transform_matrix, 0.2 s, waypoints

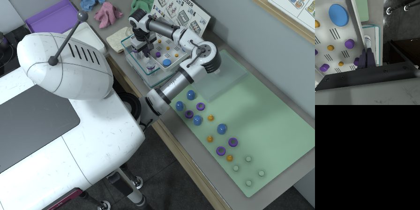R 515 346 225, 0 0 -100, -99 -11 0, 2. Base. Camera 175 -487 1261, 19 47 -86, 83 -55 -12
matrix: 0.106 -0.994 -0.002 0.515 -0.994 -0.106 -0.003 0.346 0.003 0.003 -1.000 0.225; gripper: 0.002
base: 0.000 0.000 0.000

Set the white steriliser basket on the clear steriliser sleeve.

matrix: 0.007 -1.000 0.005 0.475 -1.000 -0.007 0.006 0.421 -0.006 -0.005 -1.000 0.215; gripper: 0.000
